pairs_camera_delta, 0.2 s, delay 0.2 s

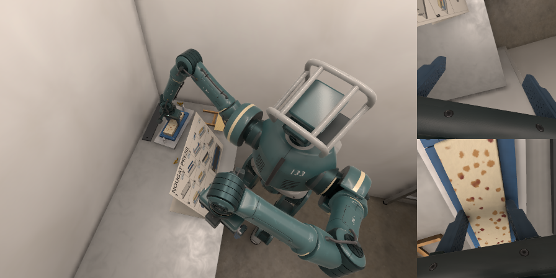R -203 -103 1279, 5 42 91, -94 -29 19, 54. L 33 218 598, 0 55 83, 74 56 -37, 110. Base. Camera 1073, 0 -55 -83

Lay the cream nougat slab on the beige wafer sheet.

R: position x=+0 y=+4 z=+6 rotation rx=+0.2 ry=+0.0 rz=+0.0 grip=-6 | base forward=+0 left=+0 turn_left=+0.0
